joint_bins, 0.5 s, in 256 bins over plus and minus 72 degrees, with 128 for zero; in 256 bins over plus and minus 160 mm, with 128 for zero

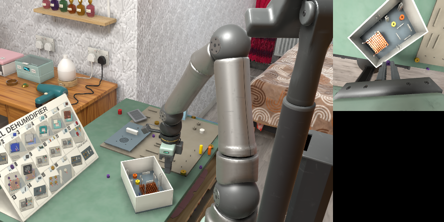R joints 52 18 19 133 -12 30 -40, 335 -204 126, 0 -1 -100, 28 -96 1, 11. Torso joints 480. Base. Camera -114 744 921, 39 -79 -47, -88 -46 5

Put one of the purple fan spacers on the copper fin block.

117 127 129 133 125 124 140 0 128 128 128 128
